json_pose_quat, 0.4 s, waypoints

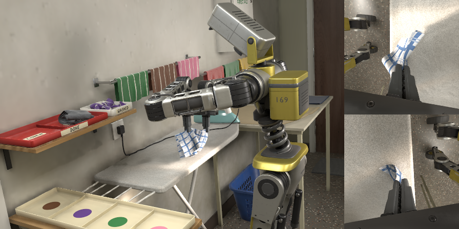R 372 -107 978, -1 17 -99, -99 -12 -1, 2. L 373 57 1029, 0 0 -100, 98 -18 0, 2. Base. Camera -519 1483 1513, 55 -80 -24, -84 -54 -10
{"right": {"position": [0.372, -0.107, 0.978], "rotation": [0.057, -0.746, 0.661, 0.060], "gripper": 0.002}, "left": {"position": [0.373, 0.057, 1.029], "rotation": [0.001, 0.767, 0.642, 0.000], "gripper": 0.002}, "base": [0.000, 0.000, 0.000]}

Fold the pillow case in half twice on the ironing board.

{"right": {"position": [0.364, -0.139, 1.014], "rotation": [0.042, -0.721, 0.690, 0.044], "gripper": 0.000}, "left": {"position": [0.368, 0.045, 1.039], "rotation": [0.001, 0.775, 0.632, 0.000], "gripper": 0.000}}
